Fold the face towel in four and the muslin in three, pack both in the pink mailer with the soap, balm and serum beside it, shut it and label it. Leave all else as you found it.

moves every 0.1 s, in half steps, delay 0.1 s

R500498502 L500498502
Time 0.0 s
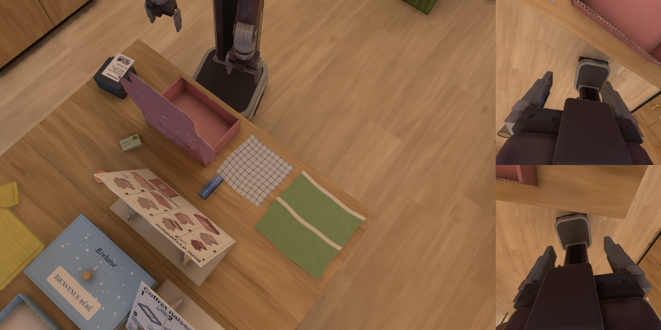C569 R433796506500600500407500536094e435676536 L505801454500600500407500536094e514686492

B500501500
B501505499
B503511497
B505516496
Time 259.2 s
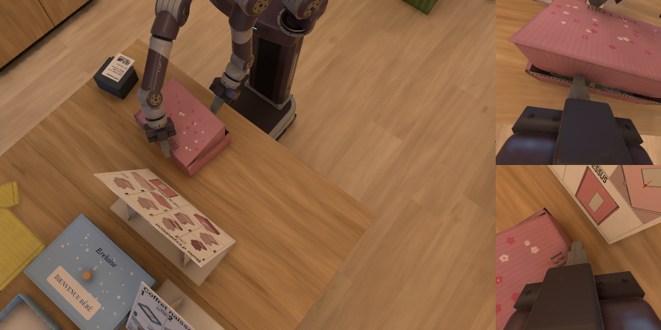C569 R438823385514586450407493463000e450738470 L476820424454571446425500566000e508710460

L503506504
hold
hold
R501484504
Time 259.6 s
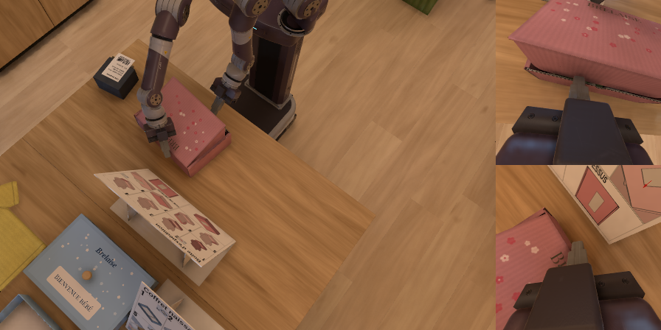C569 R438823385514586450407493463000e450738470 L476821425453570446425500566000e508712460

R499464504
R500446516 L498500500
R505442532
R515444554
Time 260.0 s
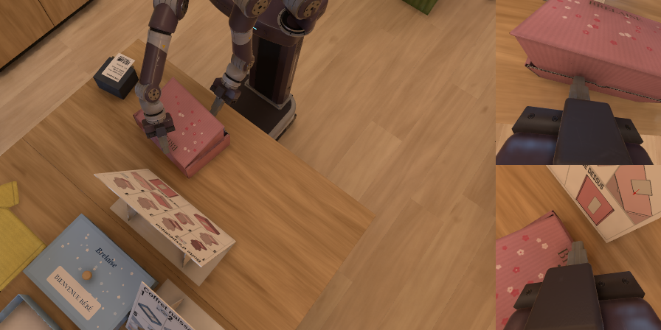C569 R438817386514586450407493463000e449731471 L476822425454571446425500566000e508712459

R522452574
R528458579500498500500
R532464576498496500500
R536474575498494500500
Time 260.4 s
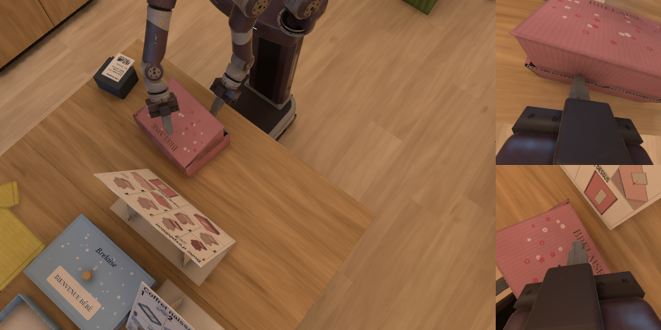C569 R443805401514585449408492463000e451709476 L476822425454571446425500566000e508712459

R539486579
R543496582
R543504578
R533514556
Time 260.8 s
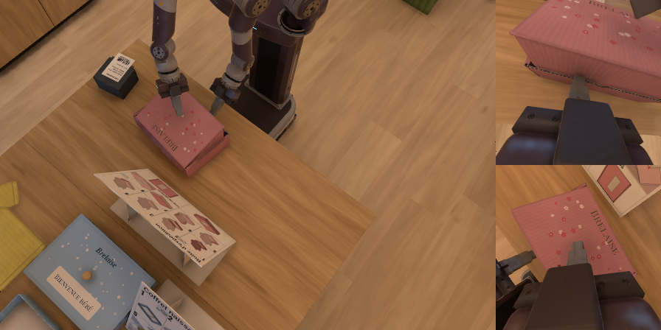C569 R450802415514585449408492461000e454698484 L476822425454571446425500566000e508712459

R521522531
R512524514
R509518507 L500498502
R507516505 L505498507
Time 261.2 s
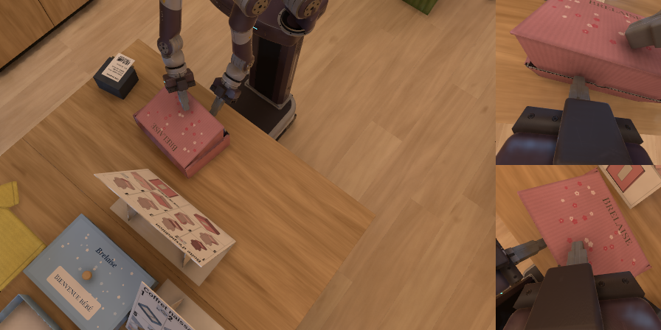C569 R454806423515585449408492461000e457698486 L476822425454571447425500566000e508712459

R507518507 L512498512
R507516505 L521496519
R507516505500498500500 L526494522
R507516505 L530490524
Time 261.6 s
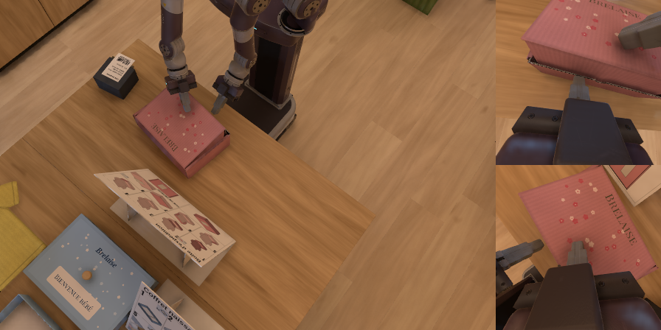C569 R455810423515585449408492460000e457700486 L479821428454571446425500566000e508711460

R505516505 L530486522
L525486518
L516490512
R501500504 L507494505
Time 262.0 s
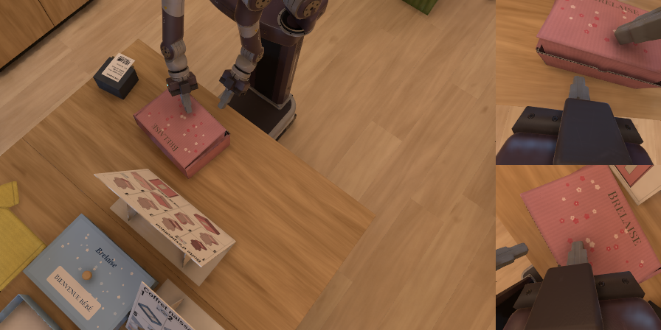C569 R456813424515585449409492460000e457703485 L484819432454571447425500566000e510709462

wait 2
L500498502
hold
R503504504
R503508504
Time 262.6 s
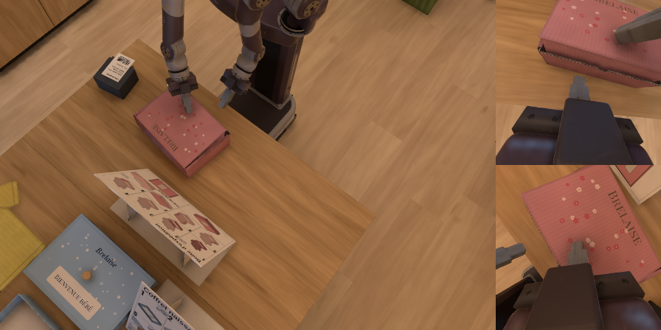C569 R456813424515585449409492460000e457703485 L485818432454571446425500566000e511708463

R503512504
R503512504
R501512504
R500510502
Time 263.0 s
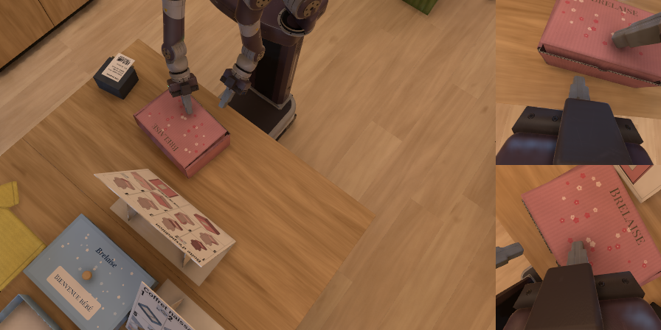C569 R456815424515585449409492460000e457705485 L485818432454571446425500566000e511708463

R500506502
hold
hold
R500506502
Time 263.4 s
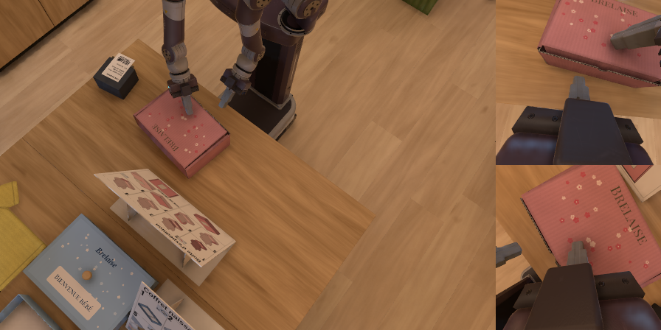C569 R456816424515585449409492460000e457706485 L485818432454571446425500566000e511708463

R500508502
R500508502
R500506502
R500508502
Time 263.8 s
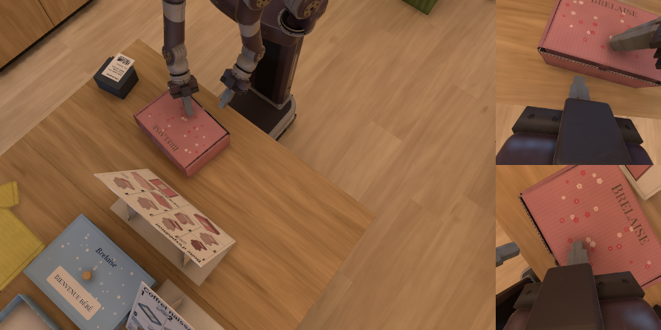C569 R456818424515585449409492460000e457707484 L485818432454571446425500566000e511708463

R500508502
hold
hold
hold
R499482504
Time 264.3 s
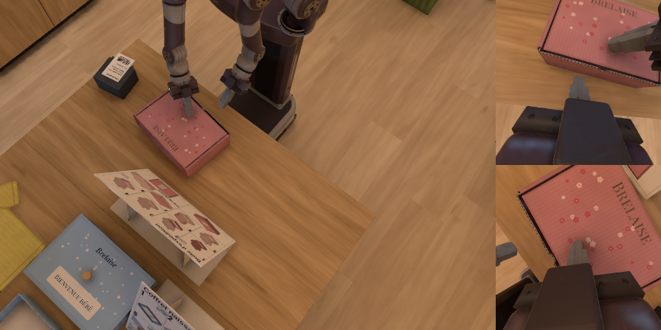C569 R456820424515585449409492460000e457709484 L485818432454571446425500566000e511708463

R493464509500500502514
R484456515495498507506
R473462524488496514500
R456470539483492523506
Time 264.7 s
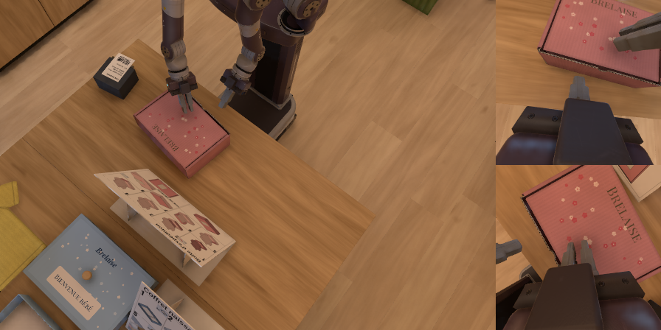C569 R455814426514584448409490460002e457704487 L485818432454571446425500566000e511708463

R439476552482490529508
R428482558480490529500e490508578
R424488558478492530503
R428496560481494531500
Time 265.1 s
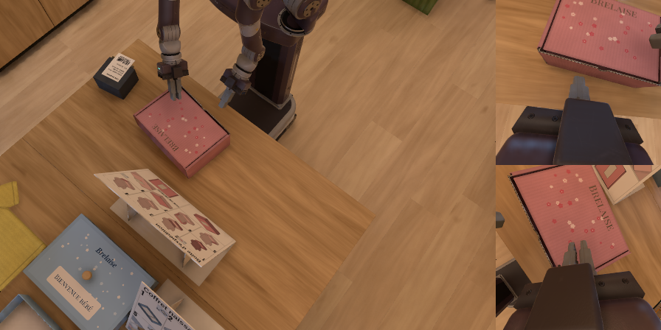C569 R442808435502578437416468457010e455702502 L485818432453571447425500566000e511708463

R432498559481496533505
R439504560481498533500e477520536
R441504562481500533504e465516520
R441504566481500533500e454520517
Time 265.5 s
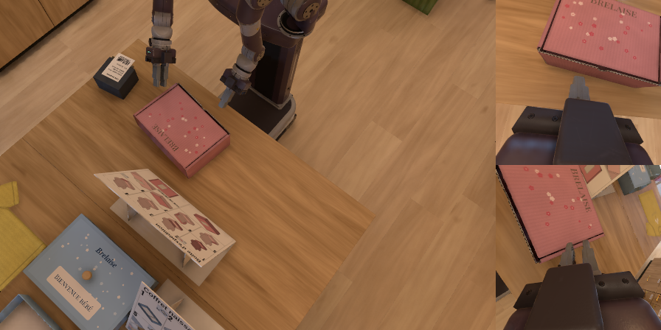C569 R428808448488566426428443460018e451706513 L485818432454571447425500566000e512708463

R444504569481500533504e449528522 Le500502500
R446504571481500533500e442536529
R450506570481500533503
R458508569483502535500e447552539
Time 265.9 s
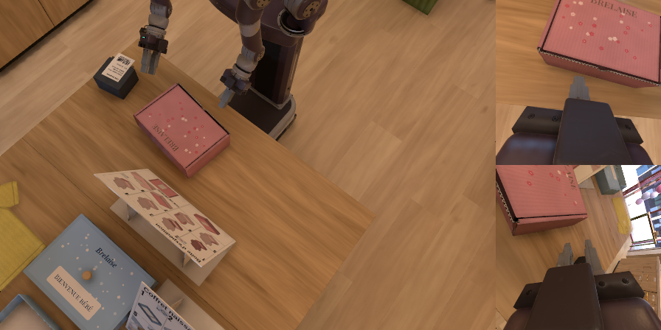C569 R415809462474551418445423469026e440712518 L485818432454571447425500566000e511708463

R464510570483506535504e441558537
R473518571483506535500e438570544
R477522570483506535503
R476524568483506535500
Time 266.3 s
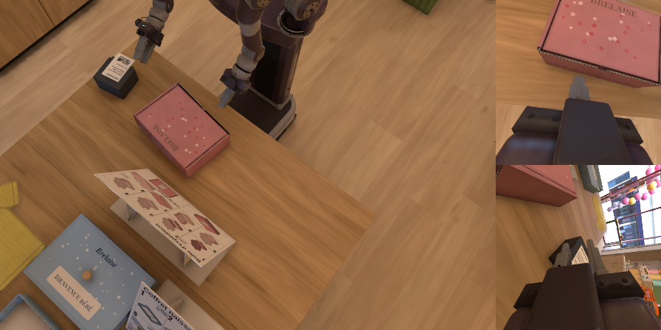C569 R407812477462533414466408480033e428724528 L485818432454571447425500566000e512708463

R474528567485506533500
R471536561487508530500
R470540553488508528500
R474532539491504520500
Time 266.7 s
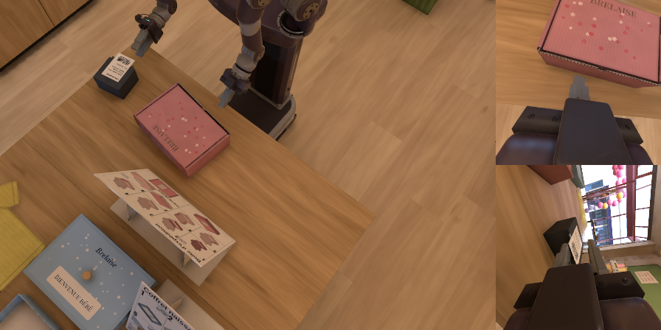C569 R402817490454515413486401490036e423743542 L485818432454571446425500566000e512708463

R477520524493502509500
R488508512e481518511 Le498500500
R498502502
hold
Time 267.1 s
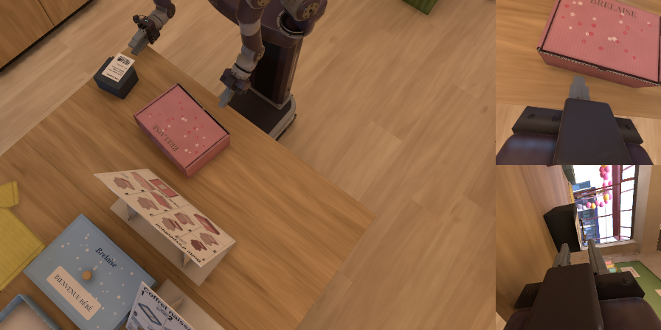C569 R396824497450503413498400498036e422754548 L485818432454571446425500566000e512708463

R502498500
hold
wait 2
R504498497500500502500
hold
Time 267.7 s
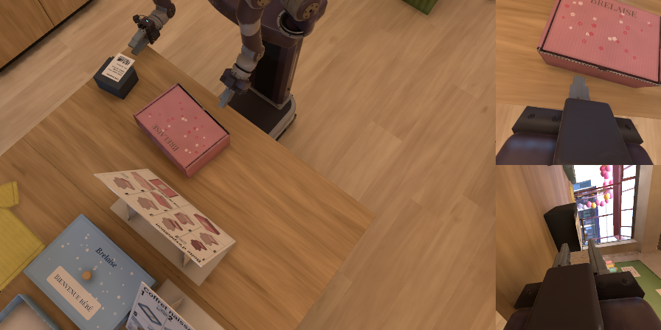C569 R396824497450504413498400497036e421753548 L485818432454571446425500566000e512708463

hold
hold
R495496493498498500503
R488494486498498500494
R480496477496496503500
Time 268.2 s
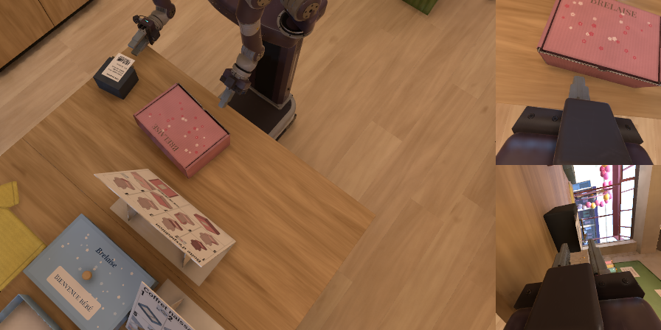C569 R395824496450503413499400498039e421754548 L485818432454571446425500566000e512708463

R475498469496494503495
R474500464
R478500463498498500500
R485498470
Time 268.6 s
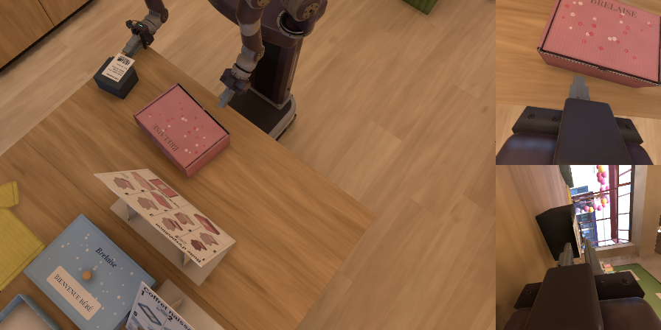C569 R390824490453500412500400500025e419755542 L485818432454571446425500566000e512708463

R491496479
R496496490
R502496498502500500503
hold
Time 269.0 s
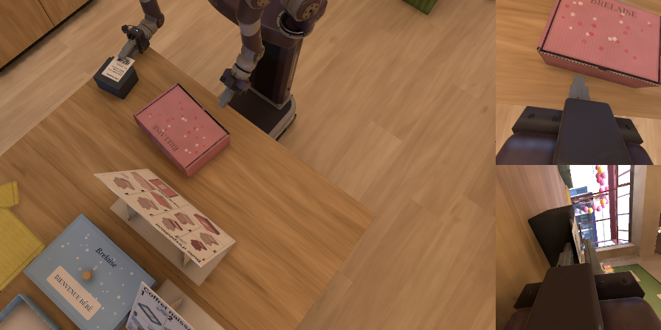C569 R387823485454500411500400501025e419755538 L485818432454571446425500566000e512708463

R502498500500500502485
hold
hold
hold
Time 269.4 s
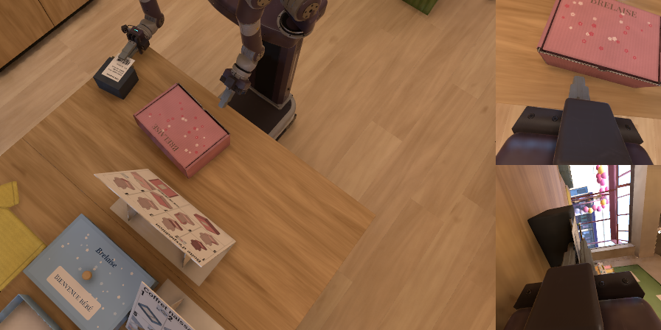C569 R387823485454500411501400500011e419755538 L485818432454571446425500566000e512708463

R504498501500500500489
hold
hold
hold
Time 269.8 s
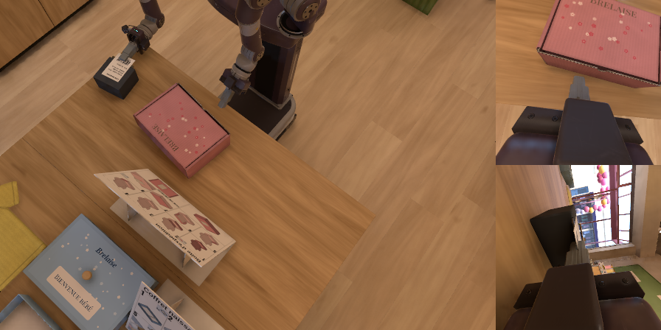C569 R387824485454501411500400499003e419755538 L485818432454571446425500566000e512708463

hold
hold
R502494500498500500515
R502494502498500500511
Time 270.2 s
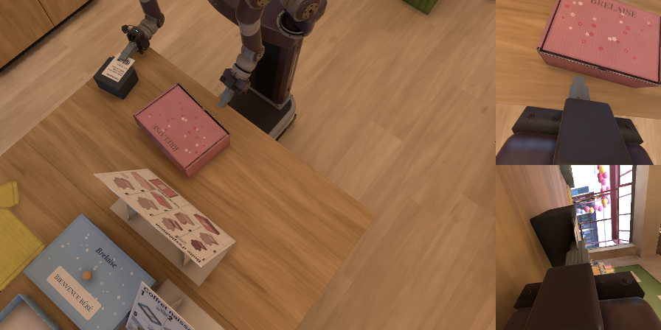C569 R387824485454501411500400499003e419755538 L485818432454571446425500566000e512708463

hold
hold
hold
R505498503
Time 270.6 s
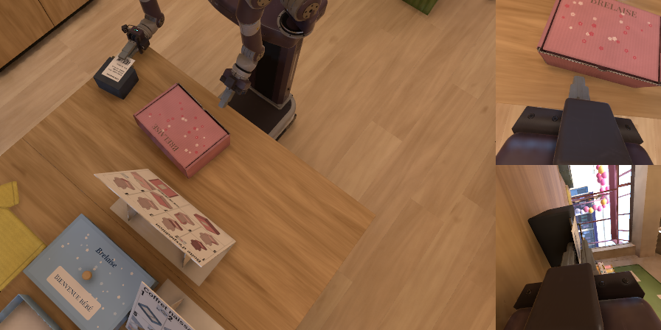C569 R387823485454500411500400500014e419755538 L485818432454571446425500566000e512708463

R507496507
R507496507
R507498505
hold
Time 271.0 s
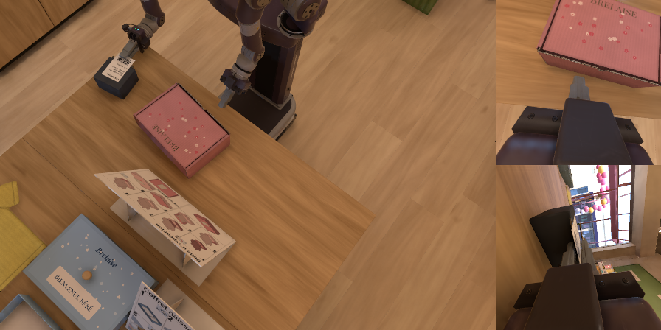C569 R388823486454500411500400500014e419755539 L485818432454571446425500566000e512708463

hold
R502496500500500502486
hold
hold
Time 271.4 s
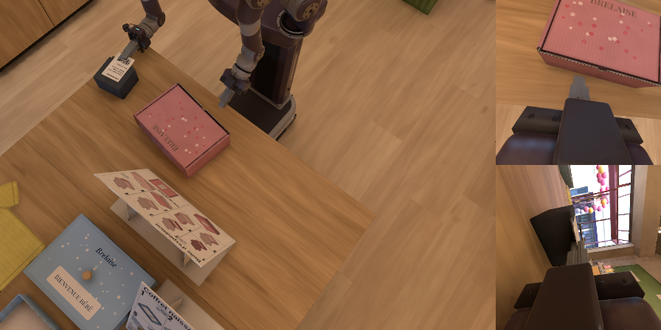C569 R388823486454500411500400500001e419755539 L485818432454571446425500566000e512708463

hold
hold
hold
R502492500
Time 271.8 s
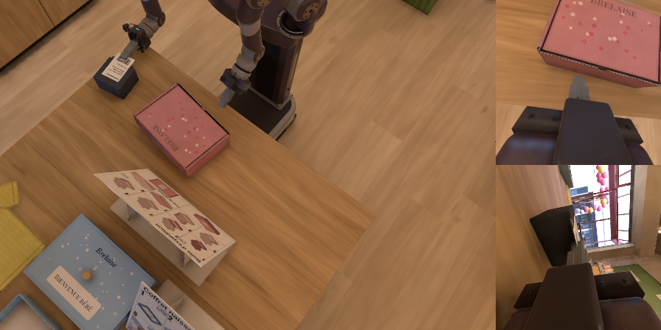C569 R388823486454500411500400500000e419755539 L485818432454571446425500566000e512708463

R502484498
R499474496
R499468492
R499466492
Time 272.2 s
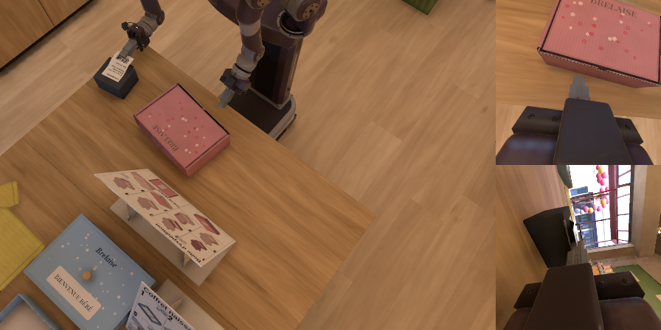C569 R388819486454500411500400500000e419752539 L485818432454571446425500566000e512708463

R499466492
R496466490
R496468490
R496474490
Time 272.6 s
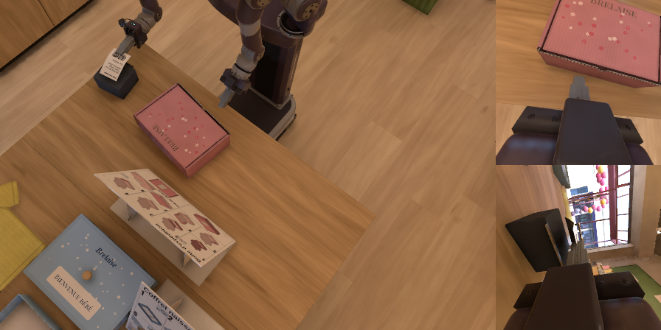C569 R387813484454500411500400500000e419745537 L485818432454571446425500566000e512708463

R497480494
R500488498
hold
hold
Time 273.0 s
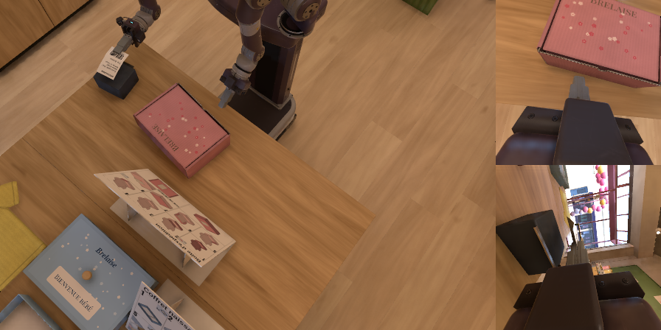C569 R386810483454500411500400500000e419741536 L485818432454571446425500566000e512708463

R512492488500502500500 L502486498504502501500
R524486474500504500500 L499472494507502503500
R540482457502506498500 L494460489510504502500
R551482448502508498500 L489452481514506502500
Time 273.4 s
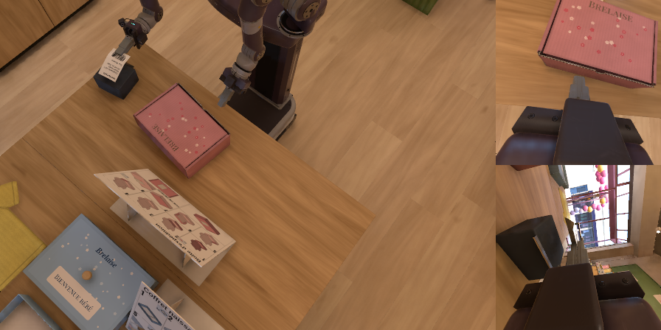C569 R389808479452501412500400499000e421740533 L484814432452572449425497566000e514705463

R561488440502510500500 L482446474514506498500
R569494437504512499500 L473448470513504492500
R573494436504512497500 L462456463514504486500
R575496436504512497500 L453466461515504481500
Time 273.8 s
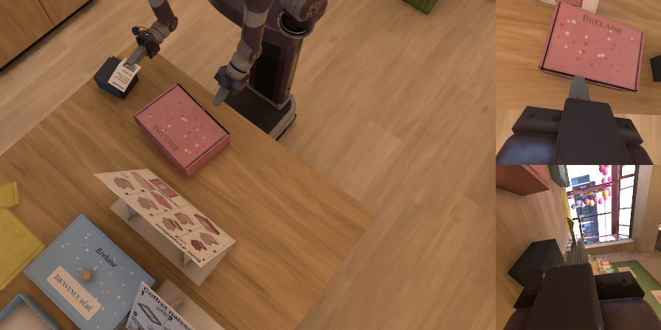C569 R402806466445504416498400497000e430736516 L479804426453578459428493569000e521693462

R575496436502512498500 L447476460515504479500
R575498438502514498500 L441482461515504481500
R575498438504514499500 L440486465515504481500
R573498438504512499500 L438492467515502481500
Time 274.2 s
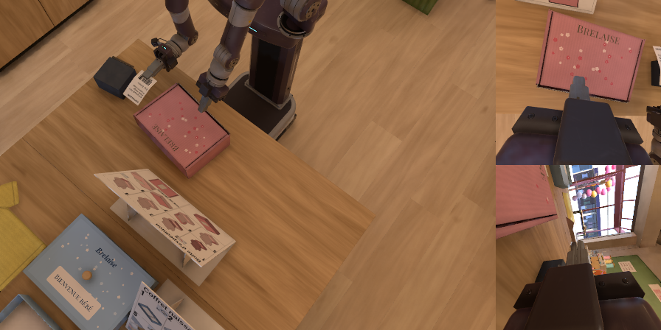C569 R418806452438506422496400495000e451734498 L467799417464588470429495570000e517689459

R573500438502512498500 L435498474516502483500
R573504438502514498500 L432504480514504484500
R573504438502514498500 L429508487512504486500
R574504440504512497500 L432512492510504488500
